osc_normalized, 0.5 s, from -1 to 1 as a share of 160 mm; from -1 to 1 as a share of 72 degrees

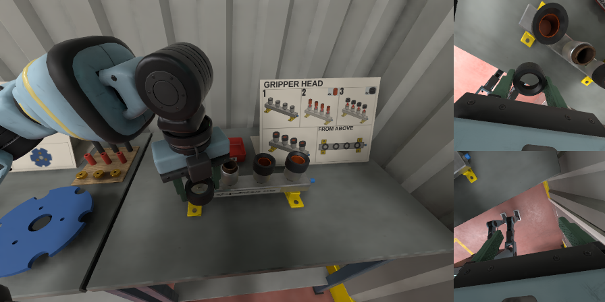R 331 -397 310, 0 0 -100, 0 -100 0, 110. L 393 87 171, 0 0 -100, 53 -85 0, 56. Base. Head 7 41. Camera 207 10 442, 74 9 -66, 12 -99 0

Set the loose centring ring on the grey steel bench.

[0.000, 0.000, 0.000, 0.000, 0.000, 0.000, -1.00, -0.169, 0.090, -0.356, 0.004, 0.000, -0.275, 0.16, 0.000, 0.000, 0.000, 0.000, 0.000]
